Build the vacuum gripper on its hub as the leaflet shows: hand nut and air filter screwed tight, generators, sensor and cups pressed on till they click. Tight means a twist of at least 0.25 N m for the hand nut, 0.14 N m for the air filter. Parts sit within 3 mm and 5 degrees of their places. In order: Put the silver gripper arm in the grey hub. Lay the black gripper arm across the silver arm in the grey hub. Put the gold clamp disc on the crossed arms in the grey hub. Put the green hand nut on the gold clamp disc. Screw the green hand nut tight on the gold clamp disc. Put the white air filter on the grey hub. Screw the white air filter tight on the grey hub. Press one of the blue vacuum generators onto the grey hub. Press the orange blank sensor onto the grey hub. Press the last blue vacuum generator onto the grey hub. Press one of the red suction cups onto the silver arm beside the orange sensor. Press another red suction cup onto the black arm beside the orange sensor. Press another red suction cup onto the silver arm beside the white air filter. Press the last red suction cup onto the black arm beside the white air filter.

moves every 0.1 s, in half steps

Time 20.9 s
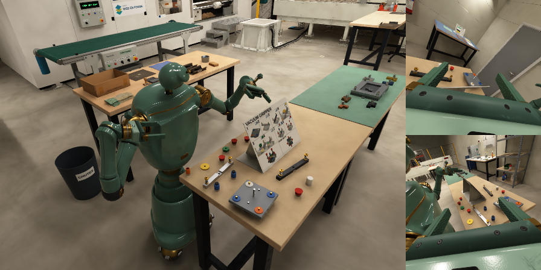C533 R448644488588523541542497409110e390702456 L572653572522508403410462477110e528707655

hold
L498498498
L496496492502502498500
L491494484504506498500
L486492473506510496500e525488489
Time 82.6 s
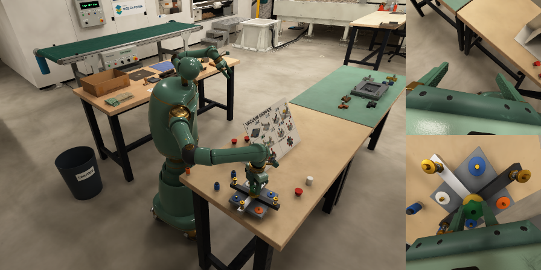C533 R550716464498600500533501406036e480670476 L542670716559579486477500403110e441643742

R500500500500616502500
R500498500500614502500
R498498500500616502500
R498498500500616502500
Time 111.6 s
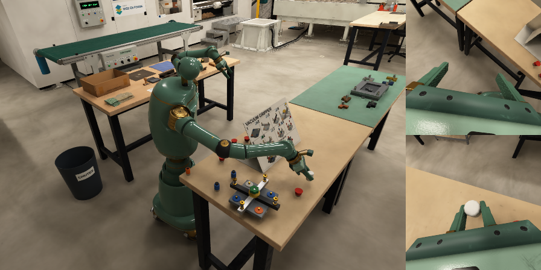C533 R626724494565575487481500402031e518682502 L542670716559579486477500403110e441643742

R496494500
R488480501
R474462497
R452448495
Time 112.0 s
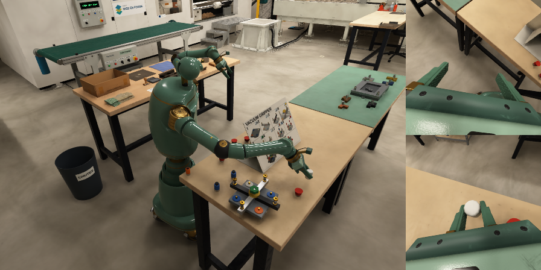C533 R624720494565574487481500402031e515681499 L542670716559579486477500403110e441643742

R432440494
R413446493502500500500
R405458491
R401468490
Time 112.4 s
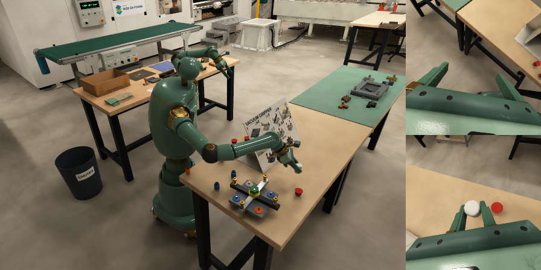C533 R606709492566574487481500402031e499677485 L542670716559579486477500403110e441643742

R399474492
R395476492
R395480492
R395480490
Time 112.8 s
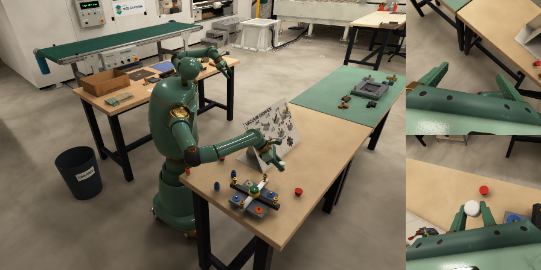C533 R585704490566574487481500402031e479673476 L542670716559579486477500403110e441643742

R397482490500502502500
R397486490
R397490492
R395500492
